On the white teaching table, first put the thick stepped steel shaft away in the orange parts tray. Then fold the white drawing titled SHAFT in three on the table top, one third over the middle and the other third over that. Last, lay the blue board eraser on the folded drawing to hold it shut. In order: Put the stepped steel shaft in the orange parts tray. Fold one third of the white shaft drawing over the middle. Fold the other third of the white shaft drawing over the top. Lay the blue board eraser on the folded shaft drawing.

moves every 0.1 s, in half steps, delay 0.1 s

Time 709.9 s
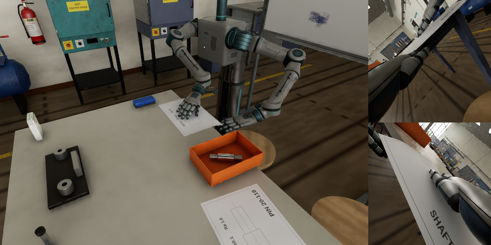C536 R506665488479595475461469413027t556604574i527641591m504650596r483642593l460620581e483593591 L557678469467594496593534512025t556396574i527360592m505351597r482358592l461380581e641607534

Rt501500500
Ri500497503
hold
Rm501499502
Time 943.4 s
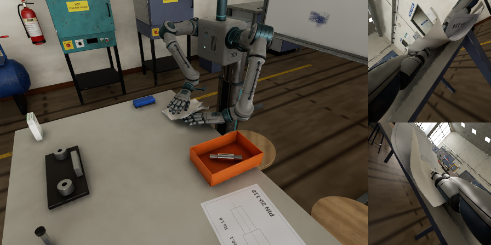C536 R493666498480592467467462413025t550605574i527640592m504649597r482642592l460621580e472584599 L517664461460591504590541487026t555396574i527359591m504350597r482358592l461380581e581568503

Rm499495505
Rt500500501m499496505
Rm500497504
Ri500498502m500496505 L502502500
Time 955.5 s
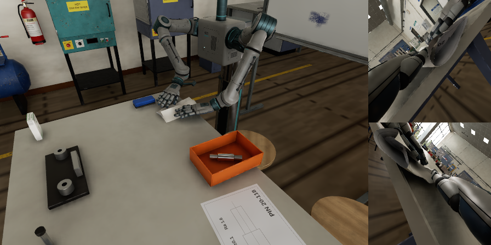C536 R478660507478592467467462413025t551605574i527639593m504651596r482642592l460621580e463578609 L506664477462592494592539505022t558397574i527360592m505360606r482359593l461380581e583559507

R526500461t503499500
R517520471
R507534488
R500534498e498528494
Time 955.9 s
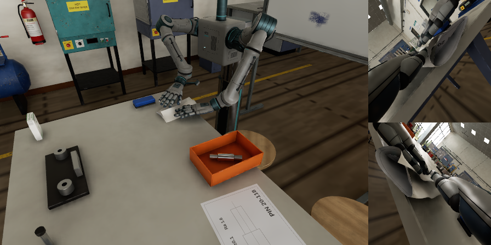C536 R483659501478592468467462413026t555604574i527640593m504651596r482642592l460621580e467578605 L506664477462592494592539505022t558397574i527360592m505360606r482359593l461380581e583559507

R498526500
R498522500
R500520500
hold
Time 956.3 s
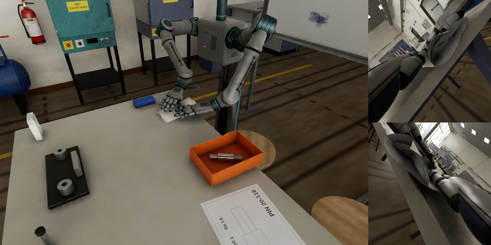C536 R483665501479592468467462413026t555604574i527640592m504651596r482642592l460621580e467582603 L506664477462592494592539505022t558397574i527360592m505360606r482359593l461380581e583559507

hold
R498506500
Rt501499502
L500508498
R492508496 L494508494
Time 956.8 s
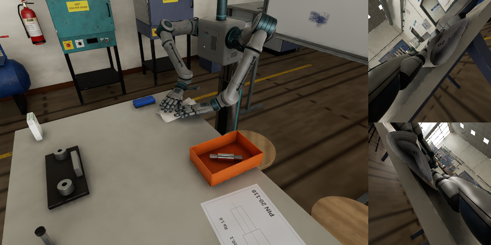C536 R483665501479592467467461414026t555605573i527640592m504651596r482642592l460621580e467583603 L506664477462592494592539505022t558397574i527360592m504360606r482359593l461380581e583559507

R486508491t501498502i499499501 L489508489
R479508487t501498503 L481510485
R473508485 L475510483
R469508482 L473508481
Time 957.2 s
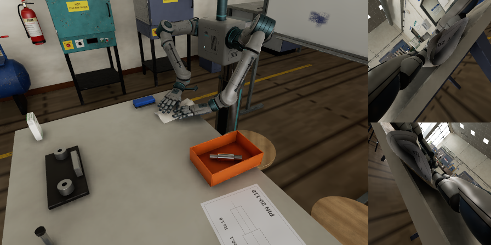C536 R480666499479592467468461414026t556604574i527640592m504651596r482642592l460621580e467584603 L503664475462592494592539505022t558397574i527360592m505360606r482359593l461380581e582560506

R469508480t500498503 L471508479
R469508480 L471508479
R473508483 L475508481
R482508491 L485510487
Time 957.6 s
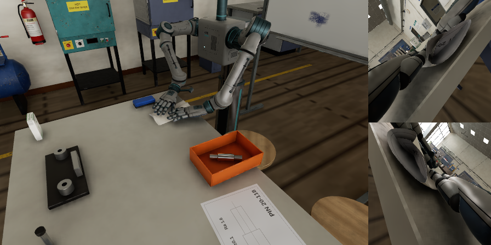C536 R474666495479592467468461414027t556604574i527640592m504651596r482642592l460621580e467586603 L497664471462592494592539505022t558397574i527360592m505360606r482359593l461380581e577562505

Rt499499502
R496508498
hold
Ri500499502
Lt498499500i500500501m499490490
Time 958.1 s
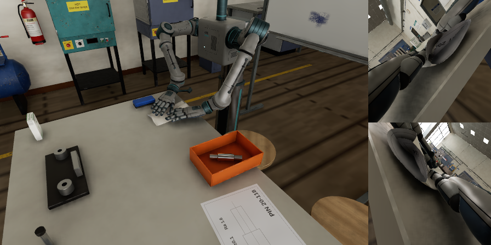C536 R472666494479592467468461414027t556604574i526640592m504651596r482642592l460621580e467586603 L495664470462592494592539505022t558397574i527360592m505360606r482359593l461380581e576563505

Lt497499500m499489488
L498508498m499489488
R498506500 Lt498500501m500497496
Lm500501501
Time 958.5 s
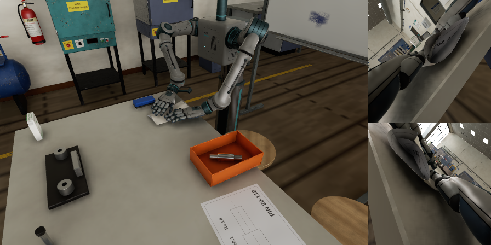C536 R472666494479592466468461414027t556604574i526641592m504651596r482642592l460621580e467586603 L495665470463593495592538506026t555396573i527360593m504348594r482359593l461380581e575563505

Ri501498501 Lt500500502i500500499m500502503
Ri501498501
Rt499500502
Lt500501501
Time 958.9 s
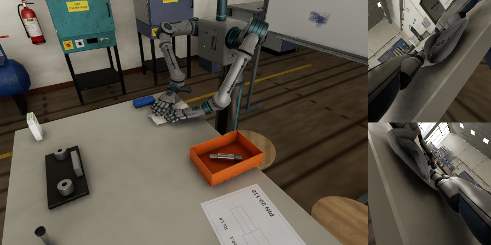C536 R472666494479592467467461414027t556604574i527641592m504651596r482642592l460621580e467586603 L495665470463593495593537506026t555396574i527360592m504350597r482359593l461380581e575563505

L500502498i500500501
Rt499499502i500497503 L502500496498502500500
R498508500t498499502i500497504 L507498486494508500500t502501500
L511494477490512499500
